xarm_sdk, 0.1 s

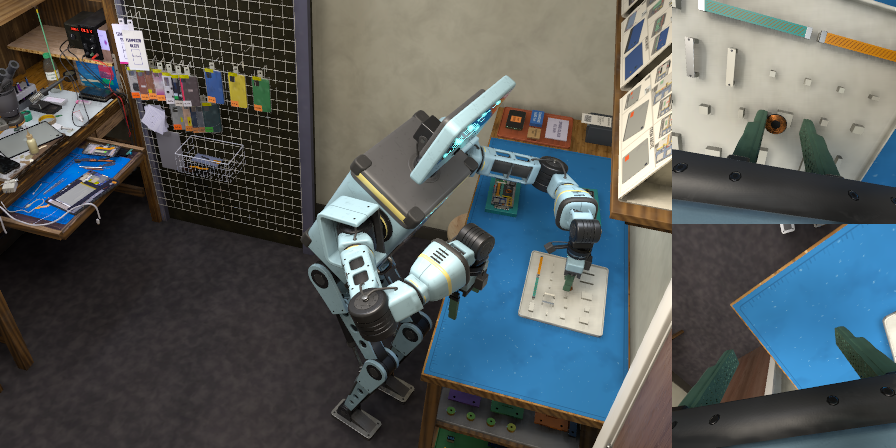R 389 -212 1057, 0 0 -100, 0 100 0, 110. L 536 213 878, -1 0 -100, -29 96 0, 38. Base. Camera 850 -1358 2329, -47 60 -65, 79 61 0
right.set_servo_cartesian([388.7, -212.1, 1057.0, 180.0, 0.1, -180.0])
right.set_gripper_position(850)
left.set_servo_cartesian([535.9, 213.0, 878.4, -179.9, -0.6, -162.9])
left.set_gripper_position(294)
base.move(0.0, 0.0, 0.0)

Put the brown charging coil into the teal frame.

right.set_servo_cartesian([388.9, -212.4, 1056.7, 180.0, 0.1, -180.0])
left.set_servo_cartesian([541.9, 208.7, 877.7, -179.9, -0.6, -163.0])
